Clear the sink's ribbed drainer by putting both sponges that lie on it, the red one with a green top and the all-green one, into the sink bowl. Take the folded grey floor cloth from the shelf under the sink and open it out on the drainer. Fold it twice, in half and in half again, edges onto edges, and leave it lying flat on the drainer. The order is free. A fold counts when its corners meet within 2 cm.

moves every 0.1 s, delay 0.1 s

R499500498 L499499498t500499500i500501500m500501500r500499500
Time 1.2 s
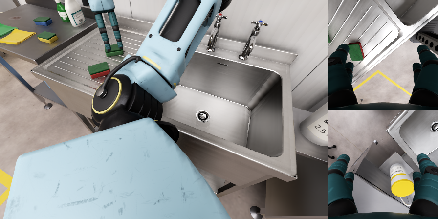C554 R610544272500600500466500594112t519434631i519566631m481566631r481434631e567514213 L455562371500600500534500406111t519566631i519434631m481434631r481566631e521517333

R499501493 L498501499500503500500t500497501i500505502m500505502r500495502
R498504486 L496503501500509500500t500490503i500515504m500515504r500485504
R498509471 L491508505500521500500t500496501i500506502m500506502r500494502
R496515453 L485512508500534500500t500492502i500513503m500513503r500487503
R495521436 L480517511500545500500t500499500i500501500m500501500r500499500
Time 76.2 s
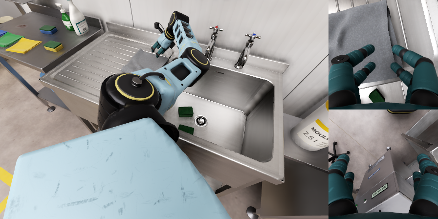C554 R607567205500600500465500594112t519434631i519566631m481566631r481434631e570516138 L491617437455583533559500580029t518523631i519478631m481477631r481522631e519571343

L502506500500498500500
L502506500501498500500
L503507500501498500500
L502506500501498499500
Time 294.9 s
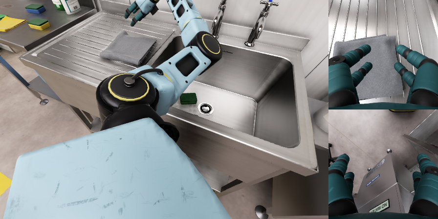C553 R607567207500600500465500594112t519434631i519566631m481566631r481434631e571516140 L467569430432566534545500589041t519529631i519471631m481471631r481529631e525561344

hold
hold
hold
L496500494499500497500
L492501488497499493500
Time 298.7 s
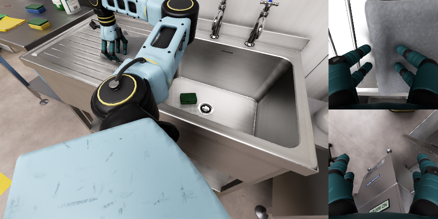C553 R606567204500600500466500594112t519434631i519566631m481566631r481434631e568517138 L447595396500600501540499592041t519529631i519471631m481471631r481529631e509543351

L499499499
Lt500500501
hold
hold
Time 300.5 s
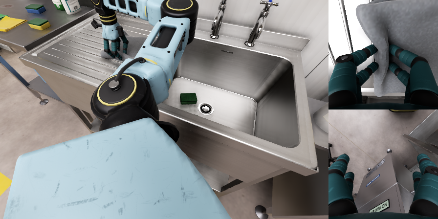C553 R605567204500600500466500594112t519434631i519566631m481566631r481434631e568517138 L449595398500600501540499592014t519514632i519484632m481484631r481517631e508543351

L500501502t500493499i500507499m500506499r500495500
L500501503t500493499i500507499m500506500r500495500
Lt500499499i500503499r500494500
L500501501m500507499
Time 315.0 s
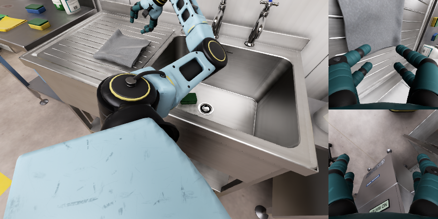C553 R605567204500600500466500594112t519434631i519566631m481566631r481434631e568517137 L474574421439574528425435509041t518529631i519471631m481471631r481529631e528563338

L515515502535459484500
L515516503536460485500
L517518504537460486500
L517519505537460486500
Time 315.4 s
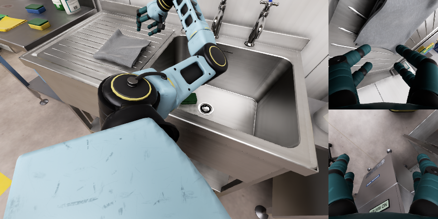C553 R605567204500600500466500594112t519434631i519566631m481566631r481434631e568517137 L479579422438573530424455452041t518529631i519471631m481471631r481529631e529567336

L517520505536461487500
L516519505533463487500
L513515504527470490500
L510511502520478492500
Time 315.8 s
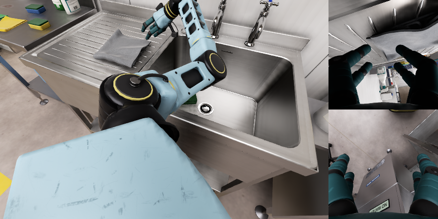C553 R607567207500600500465500594112t519434631i519566631m481566631r481434631e571516140 L484584426435570530449489415041t518529631i519471631m481471631r481529631e530570337

L505506501512488495500
hold
L500500499502498499500
hold
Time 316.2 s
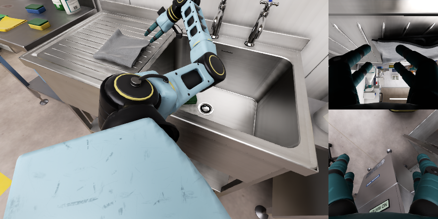C553 R607567207500600500465500594112t519434631i519566631m481566631r481434631e571516140 L486586426435570530458500409041t518529631i519471631m481471631r481529631e530571337

hold
hold
L501500502501501500500
L503500505501502501500
L507501511501504502500
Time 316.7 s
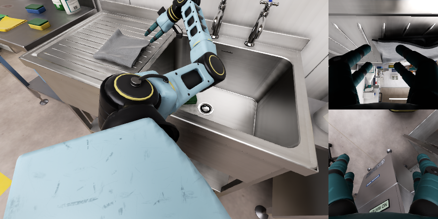C553 R607567207500600500465500594112t519434631i519566631m481566631r481434631e571516140 L486586427435570531458500409041t518529631i519471631m481471631r481529631e530571337

L511502516502506503500
L514504521502508503500
L515505524503509503500
L515507524503508503500
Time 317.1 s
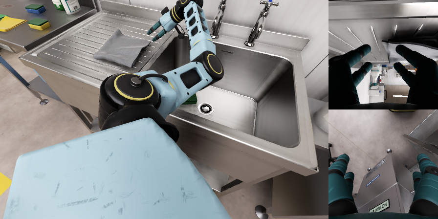C553 R605567204500600500466500594112t519434631i519566631m481566631r481434631e568517137 L490588431435567537451500413041t518529631i519471631m481471631r481529631e527570337

L514509523503508503500
L512510521502507503500
L511511518502506502500
L508509514
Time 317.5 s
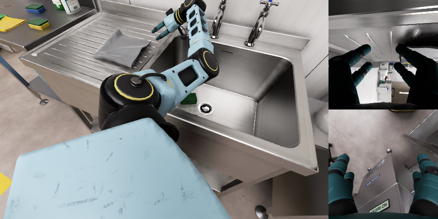C553 R607567207500600500465500594112t519434631i519566631m481566631r481434631e571516140 L495590440435564542445500416041t518529631i519471631m481471631r481529631e525569342

L506507509501503500500
L503503505501502500500
hold
hold
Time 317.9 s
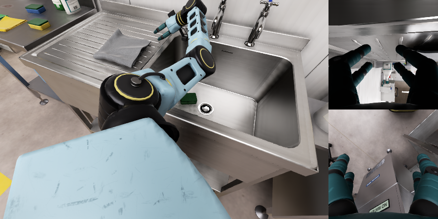C553 R607567207500600500465500594112t519434631i519566631m481566631r481434631e571516140 L496592443436563544443500418041t518529631i519471631m481471631r481529631e523569343

hold
hold
L496491496498504498500
L491480493496509495500
L482461487492518490500e517488490
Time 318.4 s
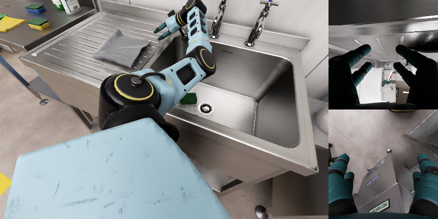C553 R607567207500600500465500594112t519434631i519566631m481566631r481434631e571516140 L496591442439565546440500420041t518529631i519471631m481471631r481529631e525569342

L475448481488527487500
L475451481483537494500
L479464485481545505500
L484479489481550514500
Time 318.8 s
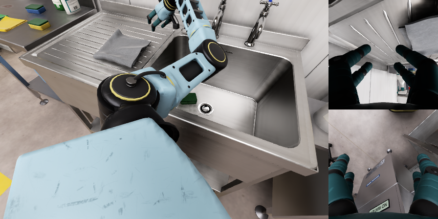C553 R607567207500600500465500594112t519434631i519566631m481566631r481434631e571516140 L489577437462577552416495445041t518529631i519471631m481471631r481529631e530561340

L486488492481552519500
L487492494481553521500e493493507
L487494494482553522500
L488495495483553523500
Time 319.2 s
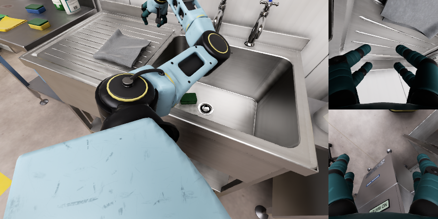C553 R607567207500600500465500594112t519434631i519566631m481566631r481434631e571516140 L486574435475581553405470502041t518529631i519471631m481471631r481529631e528558342

L489496496485553524500
L489497496486553526500
L490498497488553527500
L490498497489553527500e489508506
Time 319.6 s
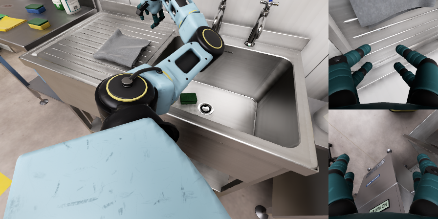C553 R605567204500600500466500594112t519434631i519566631m481566631r481434631e568517137 L483573433484584551433452557041t518529631i519471631m481471631r481529631e524557342

L491499497490553527500
L491499498491553527500
L491499498491553527500
L491499498493553527500
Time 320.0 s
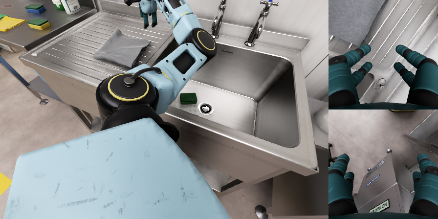C553 R605567204500600500466500594112t519434631i519566631m481566631r481434631e568517137 L480573432488585550491448585041t518529631i519471631m481471631r481529631e520559345

L492499498494554527500
L492499498496554526500
L493500499496555525500e484511507
L493503501496555524500
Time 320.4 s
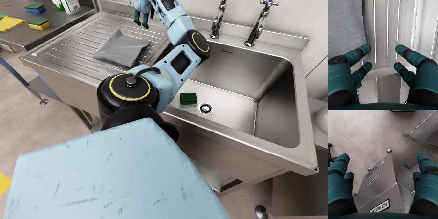C553 R605567204500600500466500594112t519434631i519566631m481566631r481434631e568517137 L478573432493586551553460575041t518529631i519471631m481471631r481529631e517562347

L493507503497555524500t500496500i500505500m500505500r500496500
L493513506498555523500t500496499i500507498m500506499r500494499
L494519509499556521500t500496500i500505500m500504500r500496500e484503506
L495524511500555519500t500496500i500505500m500505500r500495500e483501507
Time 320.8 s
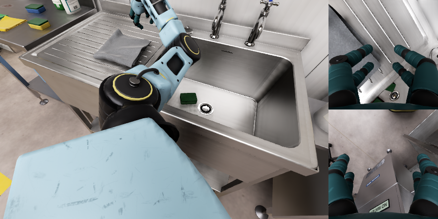C553 R605567204500600500466500594112t519434631i519566631m481566631r481434631e568517137 L476577434501587550593481530032t518525631i519476631m481475631r481524631e510565349

L495526513500552517500t500496500i500504500m500504500r500496500e484495507
L496522511500542514500t500496500i500504500m500505500r500495500e486495506
L498517508500531510500t500498500i500504499m500504499r500496499
L499509504501519506500t500494498i500511497m500510497r500490497
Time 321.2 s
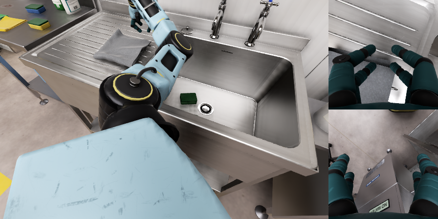C553 R606569207500600500466500594112t519434631i519566631m481566631r481434631e569518140 L475587440511588546598497482023t518521631i519481631m481480631r481520631e505565354

Lt500498499i500503499m500503499r500497499
Lt500494499i500508498m500508498r500491498
Lt500502502i500495502m500496502r500504502
hold
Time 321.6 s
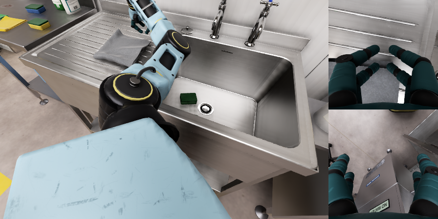C553 R605567204500600500466500594112t519434631i519566631m481566631r481434631e568517137 L476586438513588545596500473013t518516630i519487629m481486629r481513629e505564351

Lt500503501
Lt500503500i500495501m500495501r500506501
Li500496500r500504500
Lt500502500
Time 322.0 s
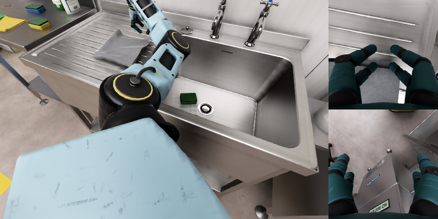C553 R606569207500600500466500594112t519434631i519566631m481566631r481434631e569518140 L475588441512588546597500474024t518521631i519480631m481480631r481520631e505565354

hold
L499500499
L499505499
L498510500
L498514500
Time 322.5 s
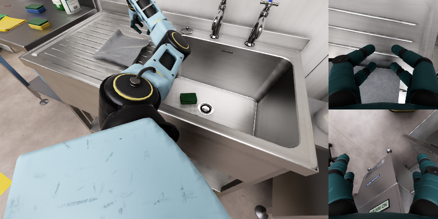C553 R605567204500600500466500594112t519434631i519566631m481566631r481434631e568517137 L475587439513588546596500473027t518521631i519478631m481479631r481522631e505564351

L498515500
hold
L499505499
L499501499
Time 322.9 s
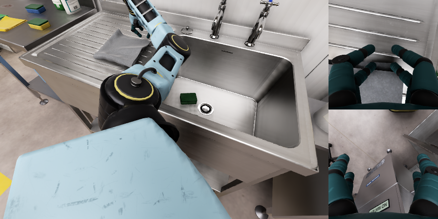C554 R606568204500600500466500594112t519434631i519566631m481566631r481434631e569517137 L474592438512588546596500474027t518521631i519478631m481479631r481522631e505567350

hold
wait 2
L499500499
L500503499
L500505499
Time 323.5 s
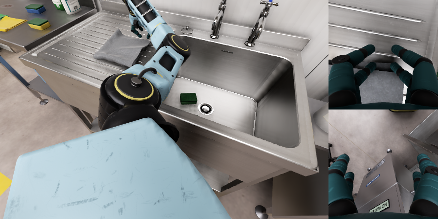C553 R606569207500600500466500594112t519434631i519566631m481566631r481434631e569518140 L474594441512588546597500474027t518521631i519478631m481479631r481522631e505568353

L500506499
L500506499
L500506499
L500506498
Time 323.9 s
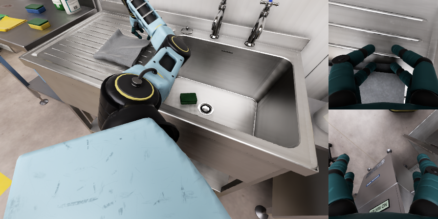C553 R605567204500600500466500594112t519434631i519566631m481566631r481434631e568517137 L475594439513588546596500473027t518521631i519478631m481479631r481522631e505567351

L500506498
L499506498
L499506499
L500499499m500499500
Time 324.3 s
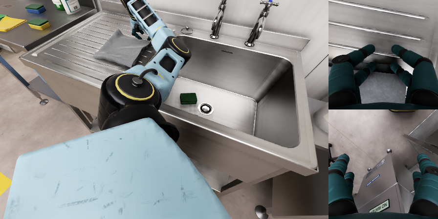C553 R605567204500600500466500594112t519434631i519566631m481566631r481434631e568517138 L475596439512588546596500473027t518521631i519478631m481479631r481521631e505568350

hold
Lr500501501
hold
Lm500499500
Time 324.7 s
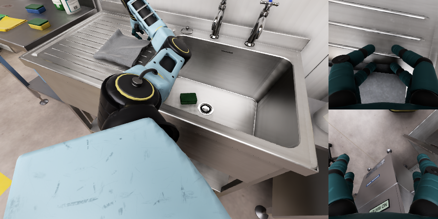C553 R605567204500600500466500594112t519434631i519566631m481566631r481434631e568517138 L475595439512588545596500473027t518521631i519478631m481479631r481521631e506567351

hold
L499499499500500500500
L499500500
Lt500495500i500505500m500504500r500495500
hold
Lt500495500i500505500m500504500r500495500
Lt500495500i500505500m500504500r500495500
Lt500495500i500505500m500504500r500495500
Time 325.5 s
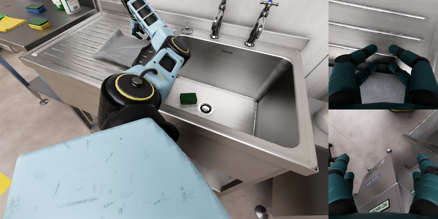C553 R605567204500600500466500594112t519434631i519566631m481566631r481434631e568517138 L475595439512588545596500473016t518516631i519483631m481482631r481517631e505567351

Lt500495500i500505500m500504500r500495500
Lt500495500i500505500m500504500r500495500
Lt500495500i500505500m500504500r500495500
Lt500495500i500505500m500504500r500495500
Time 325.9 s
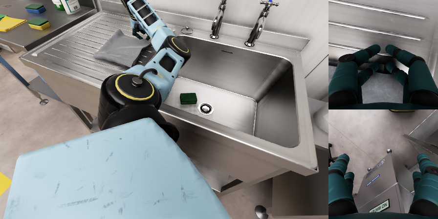C553 R605567204500600500466500594112t519434631i519566631m481566631r481434631e568517138 L475595439512588545596500473004t518510631i519489631m481486631r481511631e505567351

Lt500495500i500505500m500499500r500495500
Lt500495500i500505500r500495500
L499497498t500494500i500505500r500495500
L498494498i500507499r500494500
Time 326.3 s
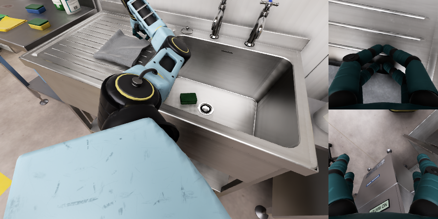C553 R606567204500600500466500594112t519434631i519566631m481566631r481434631e568517138 L475595439512588545596500473000t518505632i519492632m481486631r481506631e505567351

L495487497t500497499i500506499m500501500r500496500
L493480496t500493497i500510496m500508498r500493497
L491474495t500488494i500517492m500516495r500487493
L489471494t500483491i500524486m500522490r500481488
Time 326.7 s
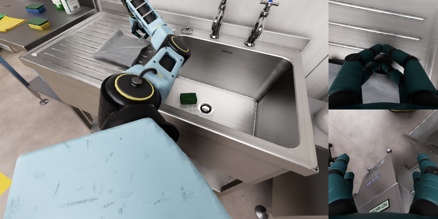C554 R606568204500600500466500594112t519434631i519566631m481566631r481434631e569517137 L473592437512588545597500474000t518504633i519493633m481485631r481503632e504566350

L485470493r500481488
L481469491
L479470491
L480473490
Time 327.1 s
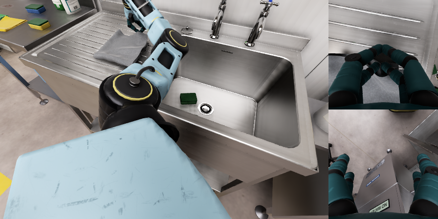C553 R605567204500600500466500594112t519434631i519566631m481566631r481434631e568517137 L469582436512588545596500473000t518503632i519493633m481487631r481503631e502561353

L483479492e493486504
L488485494e497488502
L493491496e499490502
hold
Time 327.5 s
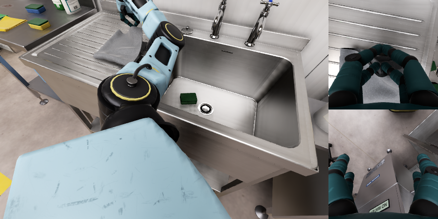C553 R606569207500600500466500594112t519434631i519566631m481566631r481434631e569518140 L464578437512588545597500474000t518503632i519493633m481487631r481503631e500559356

hold
hold
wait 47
L496499497500499500500
L491499496500498500500
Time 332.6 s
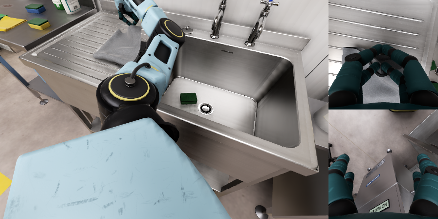C553 R606568207500600500466500594112t519434631i519566631m481566631r481434631e569518140 L463577436512588545597500474000t518503632i519493633m481487631r481503631e500558356

L481500493500495500500
L473501490500493500500
L468505488500491500500
L466510487500491500500
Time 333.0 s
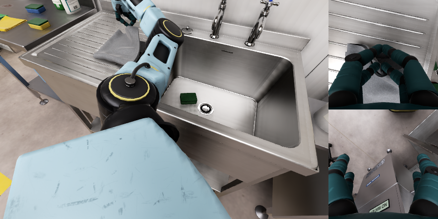C553 R608566207500600500465500594112t519434631i519566631m481566631r481434631e571516140 L459575434510588546598500479000t518503632i519493633m481487631r481503631e499557356

L468515488500491500500
L472519489500492500500
L476521490500492501500
L479521491500493501500
